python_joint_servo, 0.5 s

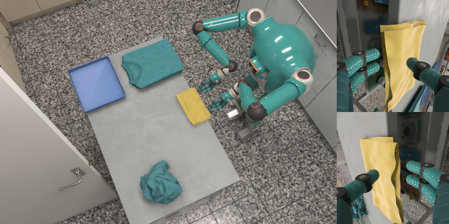R joints 88 44 -90 132 -162 99 111, 464 -72 30, 79 0 -61, -61 0 -79, 40, tips 0 -29 145, 12 28 147, -12 28 147. L joints 111 39 -113 132 -153 89 134, 463 69 31, 79 -1 -61, 61 0 79, 39, tips 0 29 146, 12 -27 147, -12 -28 147. Torso joints 447. Base. Camera 1028 694 1794, -16 -37 -92, -91 42 -1
right.servo_j([1.542, 0.769, -1.578, 2.311, -2.826, 1.719, 1.937])
right.gripper.move(0.040)
right.move_thumb(0.000, -0.029, 0.145)
right.move_index(0.012, 0.028, 0.147)
right.move_middle(-0.012, 0.028, 0.147)
left.servo_j([1.944, 0.684, -1.974, 2.308, -2.672, 1.555, 2.333])
left.gripper.move(0.039)
left.move_thumb(0.000, 0.029, 0.146)
left.move_index(0.012, -0.027, 0.147)
left.move_middle(-0.012, -0.028, 0.147)
torso.move(0.447)
base.move(0.000, 0.000, 0.000)

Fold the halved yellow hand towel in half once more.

right.servo_j([1.794, 0.658, -1.948, 2.286, -2.849, 1.702, 2.292])
right.move_index(0.012, 0.027, 0.146)
right.move_middle(-0.012, 0.027, 0.146)
left.servo_j([1.891, 0.609, -2.034, 2.285, -2.797, 1.670, 2.393])
left.move_index(0.012, -0.028, 0.147)
